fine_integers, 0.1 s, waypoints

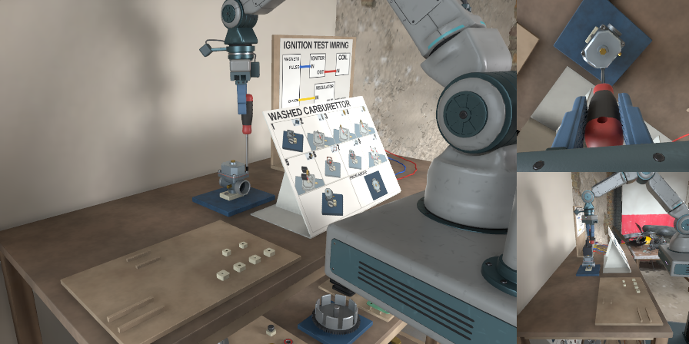R 635 47 255, -1 -2 -100, 79 -62 1, 31. Base. Camera -223 633 407, 77 -57 -30, -60 -80 0
63539,4658,25507,28107,13718,-249,3097,0,0,0

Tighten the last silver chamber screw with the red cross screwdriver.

63842,4427,24707,30310,7847,-288,2166,27,10,-3
